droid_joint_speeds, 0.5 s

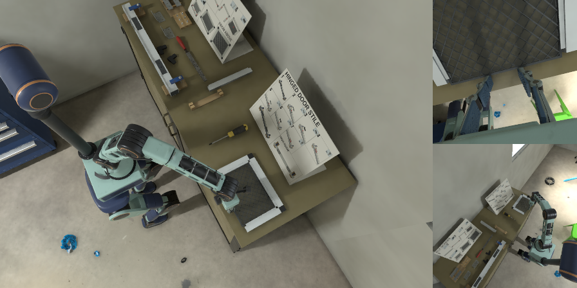R joints 46 29 -4 90 2 61 -50, 380 -392 22, 0 0 -100, -1 -100 0, 61. Torso joints 304. Base. Camera 236 -599 1355, 16 33 -93, 88 -47 -1

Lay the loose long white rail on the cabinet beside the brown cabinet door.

[-0.02, 0.03, 0.00, -0.05, 0.00, 0.02, 0.03, 0.56, 0.000, 0.000, 0.000, 0.000]
